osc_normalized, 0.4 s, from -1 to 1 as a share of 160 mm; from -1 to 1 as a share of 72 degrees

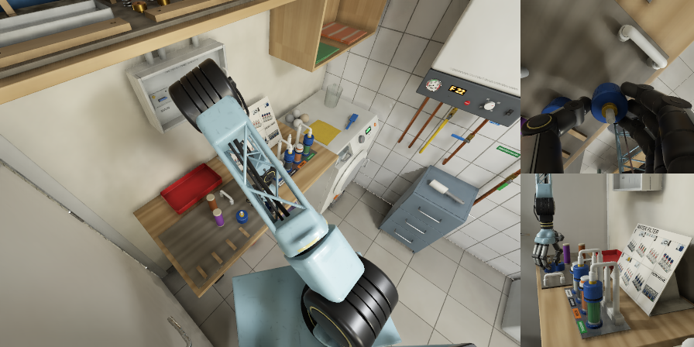R 564 71 79, 0 -1 -100, -32 -95 1, 53, tips 0 -36 175, 30 29 177, 0 41 178, -30 29 177. Camera 16 189 1045, 61 -12 -78, -19 -98 0

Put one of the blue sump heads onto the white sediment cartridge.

[0.293, -0.179, 0.368, 0.000, 0.000, 0.000, 0.49, 0.000, 0.000, 0.000, 0.000, 0.000, 0.000, 0.000, 0.000, 0.000, 0.000, 0.000, 0.000]
